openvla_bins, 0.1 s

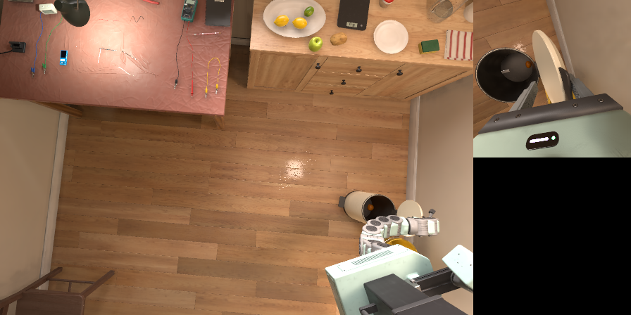R 1164 409 1664, 31 12 94, 92 18 -33, 73. Base. Camera 2251, 0 -6 -100

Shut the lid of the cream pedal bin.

111 124 129 126 135 127 168 128 128 128
